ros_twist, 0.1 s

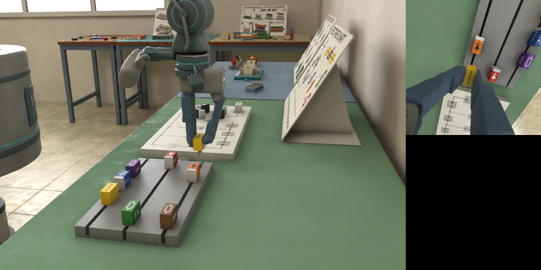R 479 -330 80, 1 0 -100, -84 54 -1, 17. Base. Camera 221 -1076 356, 33 89 -32, 94 -35 -2

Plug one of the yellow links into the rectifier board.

twist: {linear: {x: 0.092, y: 0.112, z: 0.063}, angular: {x: 0.00, y: 0.00, z: 0.00}}
gripper: {position: 0.000}
cmd_vel: {linear: {x: 0.000, y: 0.000}, angular: {z: 0.00}}
